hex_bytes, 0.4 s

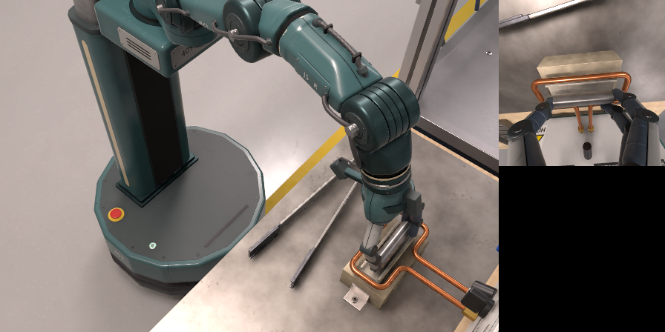R 201 675 366, 24 95 -19, 68 -3 73, 67, tips 0 -43 122, 10 45 123, -10 32 123. Camera 753, 0 81 59, 100 0 0

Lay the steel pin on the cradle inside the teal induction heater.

81E7FF84C7FD7F6806826800800800800800800800800800
